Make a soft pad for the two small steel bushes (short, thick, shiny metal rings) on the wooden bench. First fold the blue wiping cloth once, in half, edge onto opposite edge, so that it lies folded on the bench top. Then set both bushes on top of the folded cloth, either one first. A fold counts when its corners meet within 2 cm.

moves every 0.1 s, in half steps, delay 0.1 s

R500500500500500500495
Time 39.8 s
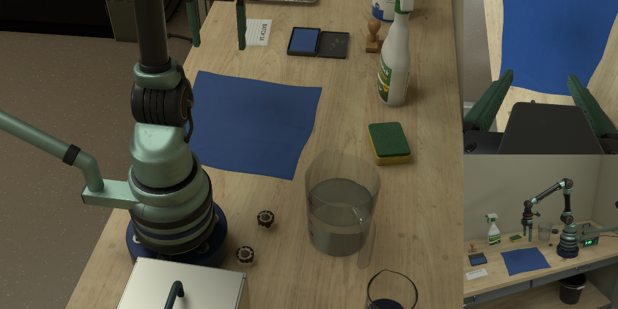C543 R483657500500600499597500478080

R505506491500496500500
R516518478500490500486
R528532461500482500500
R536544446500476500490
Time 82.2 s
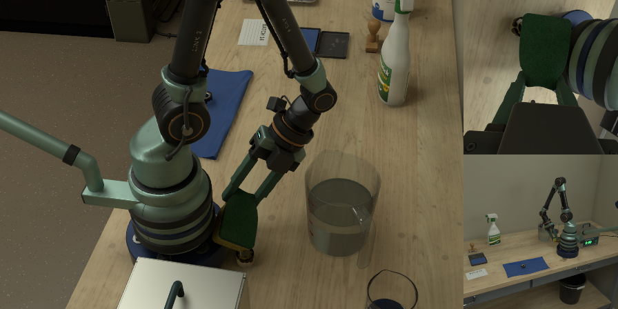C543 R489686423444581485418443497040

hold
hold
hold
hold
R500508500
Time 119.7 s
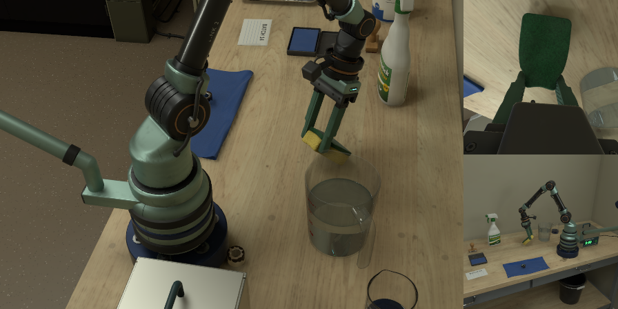C543 R528686458472594482561503421040

R544502511516468495500
R544502511516468495500
R546502510513466495500
R546502510513466495500
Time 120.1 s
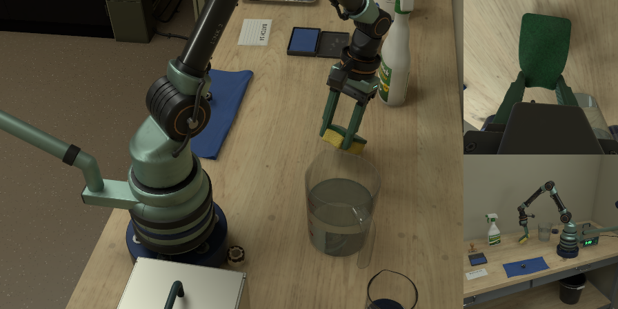C543 R537686460478597487577509436040

R546502510512466493500
R546502510512466493500
R546502510511466491500
R546502510511466491500
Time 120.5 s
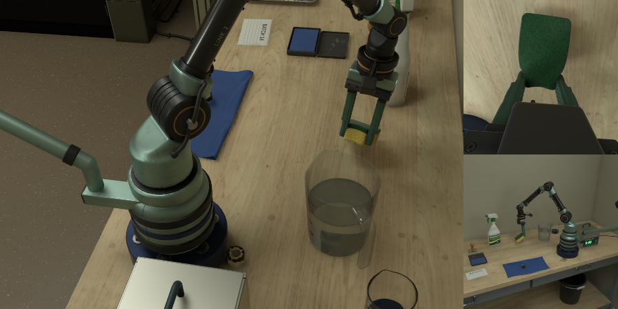C543 R547687462485599492591510459040

R545502508510466490500
R547502509510468490500
R545504508507468489500
R542508508505468491500
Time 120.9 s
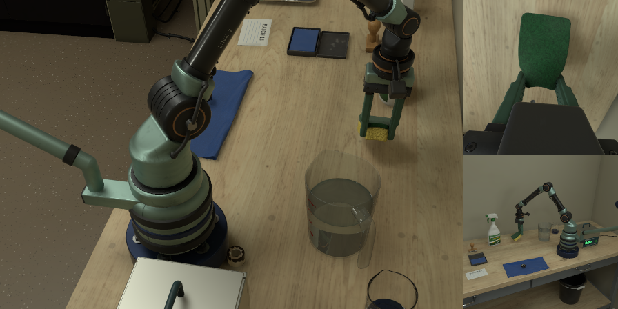C543 R559688464495600497599505487040

R531520507504476492500
R520534502503486495500
R510536497
R502534493
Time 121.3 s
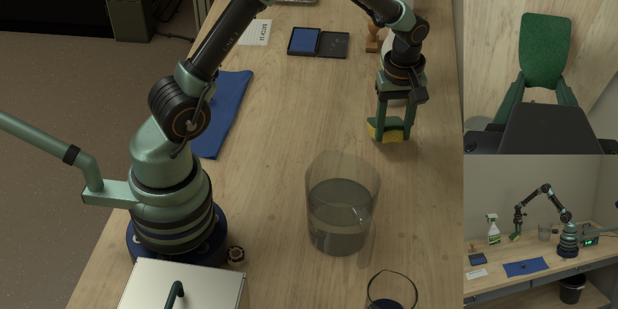C543 R564692465499600500600501503040

R500532490
R499530488
R500528490500500500500
R501524492
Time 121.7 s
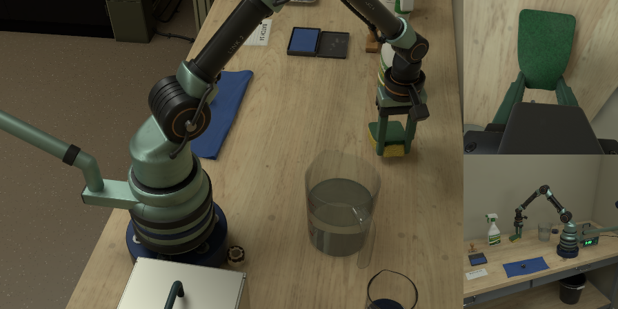C543 R564699463500600500600500503040

R499516496
R499506498
hold
hold
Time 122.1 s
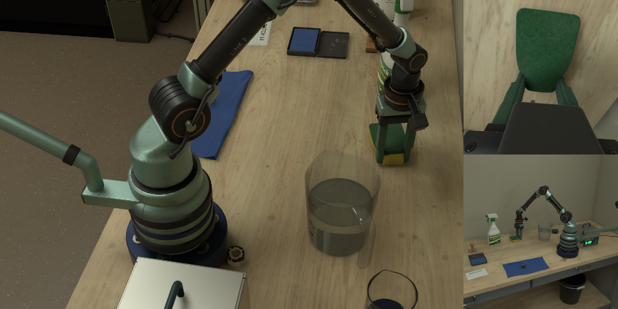C543 R565702462500600500600500503040

R500502500500500500540
R500500500
hold
hold
hold
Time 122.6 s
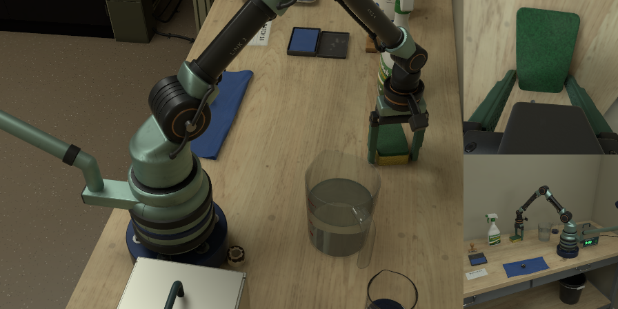C543 R565702462500600500600500503080

hold
hold
R500480500
R497456500
R488438497500504503500
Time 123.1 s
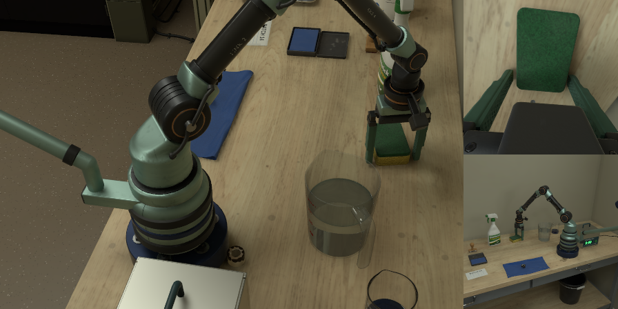C543 R565701462500600500600500503080

R472432494498510504500
R445452488496520508500
R418478480493528513500
R405494476491532515500
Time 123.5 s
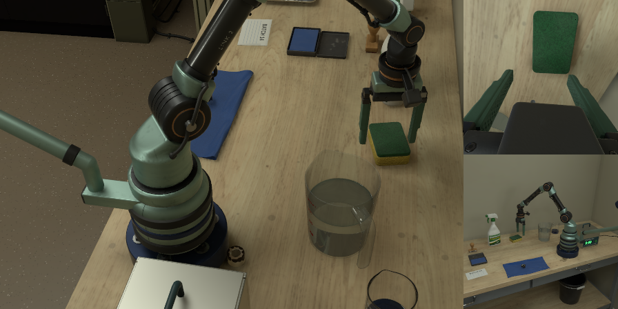C543 R558688460497600499600503495080

R403500474490532513500
R405502476489532511500
R405502476486534511500
R406502474486534511500
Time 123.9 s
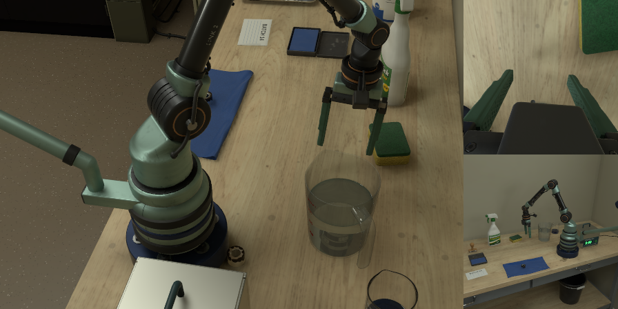C543 R537687455487599493595510471080

R406500474485532510500
R406500474482530509500
R409500472481530508500
R415502470479530506500
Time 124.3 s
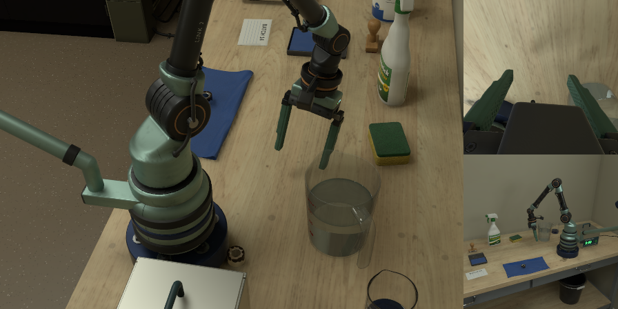C543 R516687450478597486584511447080

R421504468479528506500
R432508462478526507500
R445512456479526509500
R456516453481524512500
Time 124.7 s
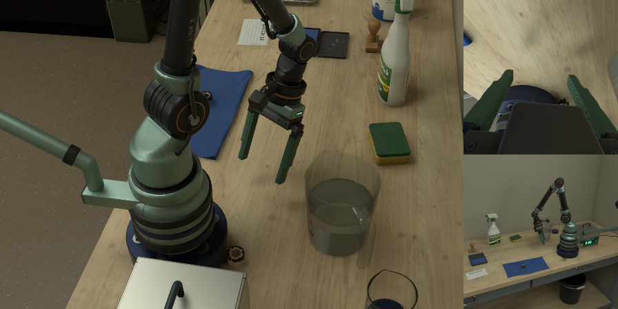C543 R498688444470592476570505429080

R463518453483522514500
R467518455484522515500
R468518456487522515500
R474516460490522513500
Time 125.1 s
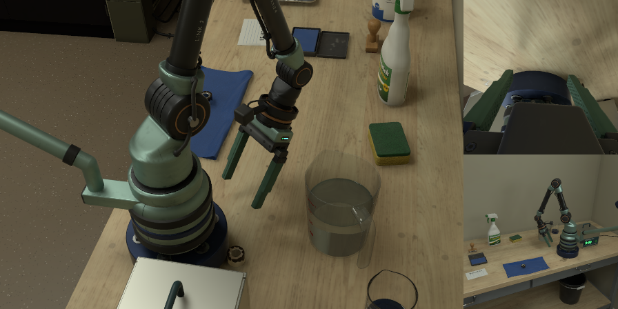C543 R490692433456585471556501417080

R480512468493522511500
R489508476496520508500
R495506481497518505500
R498504484498516504500
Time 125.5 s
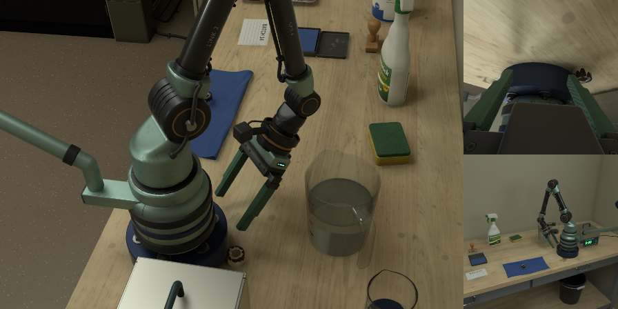C543 R485695426445579475542500409080

R499504486498516501500
R500504487500514500500
R500502490498512501500
R498502491498510501500
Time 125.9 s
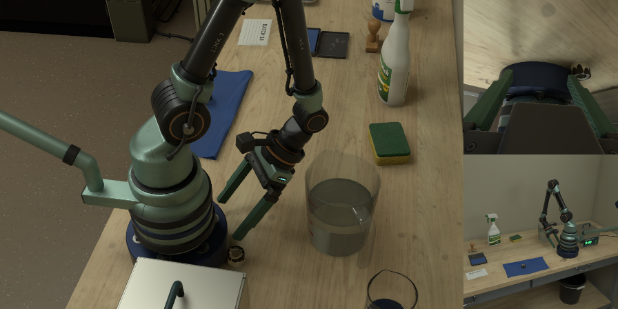C543 R485696423440578482530500405080

R499502493500510500500
hold
hold
hold
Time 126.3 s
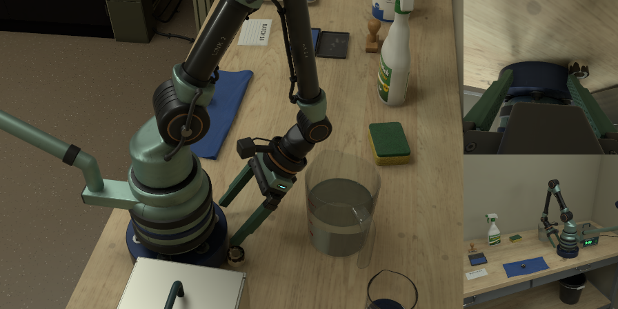C543 R485696421439578485523500403080

hold
R500502500
R500504500
hold
hold
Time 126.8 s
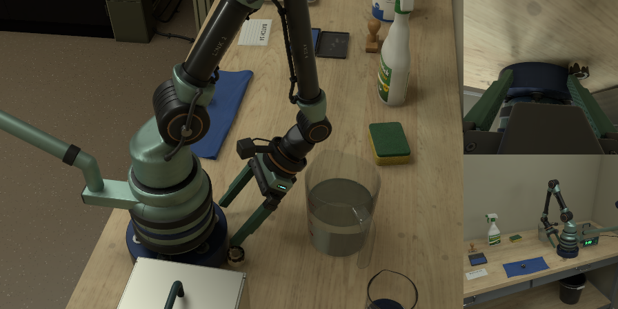C543 R485697421439578485524500403080

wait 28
R500502500499502498500
hold
R500502500
hold
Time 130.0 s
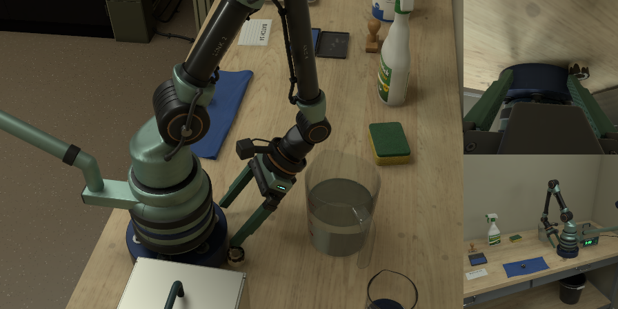C543 R485697421439578485523499403080

hold
R500502500
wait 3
R500502500
hold
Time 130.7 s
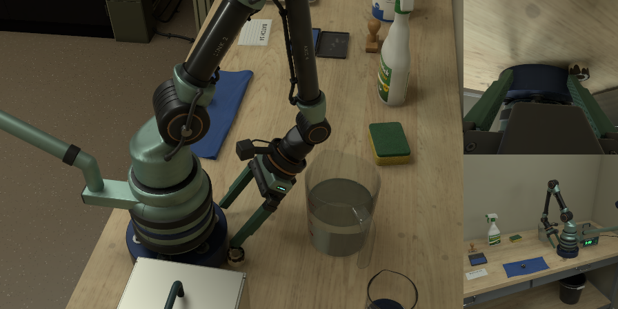C543 R485697421439578485523499403080

hold
hold
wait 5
R501500502500498500500
hold
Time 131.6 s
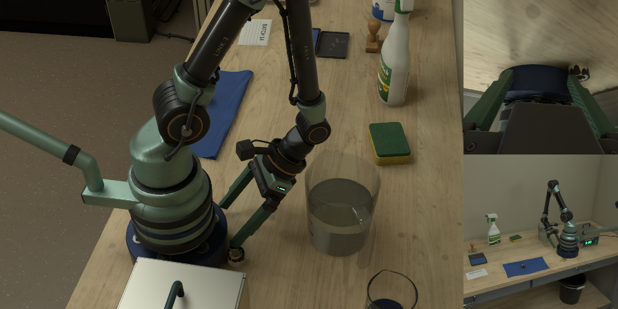C543 R485698421439578485523499403080

R500500503501496502500
R498500504501494502500
R498500504500494500500
R498500504500496500500
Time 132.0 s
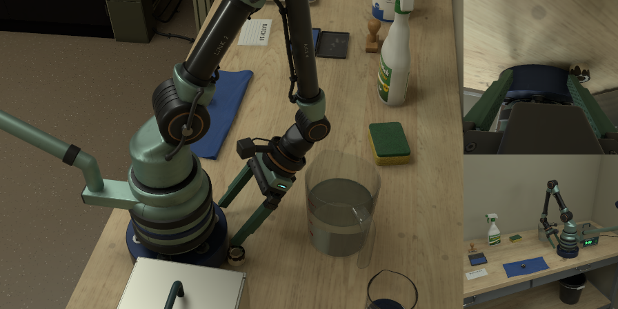C543 R485697422439578483526500404080

R498500504500496500500
R500500503500496500500
hold
hold
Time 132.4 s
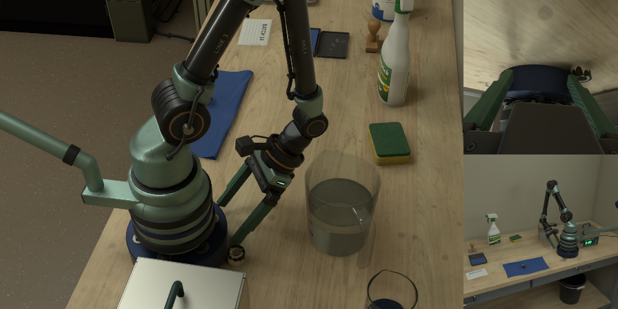C543 R484697423440578481529499404080

hold
R500498500
R500496500
R500496497500502500500
R501498494500506500500
R502498493500508500500
